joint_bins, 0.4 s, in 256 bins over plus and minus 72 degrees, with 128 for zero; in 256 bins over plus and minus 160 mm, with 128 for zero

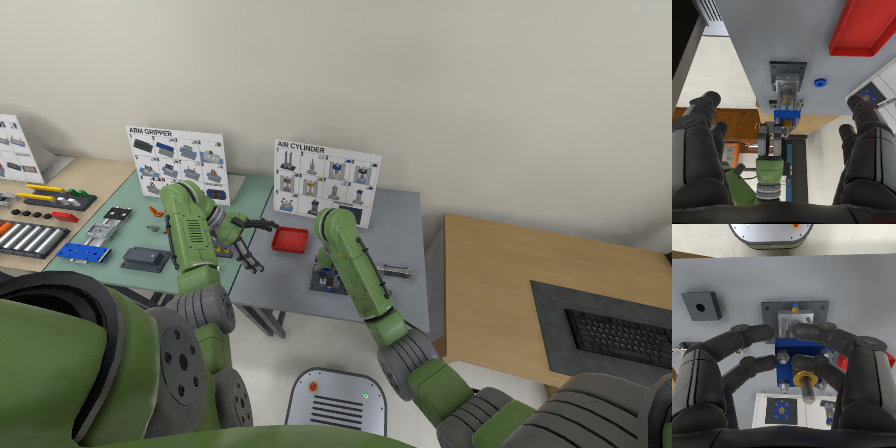R joints -37 1 33 81 116 152 63, 418 59 149, 0 0 -100, 0 100 0, 15, tips 18 -15 130, 18 15 130, -18 15 130, -18 -15 130. L joints 34 -11 73 37 142 165 -96, 449 281 201, 0 -65 -76, 100 0 0, 126, tips 18 74 147, 18 -74 147, -18 -74 147, -18 74 147. Torso joints 827. Base. Camera 106 13 844, 58 8 -81, 14 -99 0

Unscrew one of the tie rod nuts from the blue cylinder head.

128 128 128 128 128 128 128 11 128 133 128 128 124 128 128 124 128 128 132 129 128 128 128 128 128 128 128 255 128 128 128 128 128 128 128 128 128 128 128 128 128 128 128 128
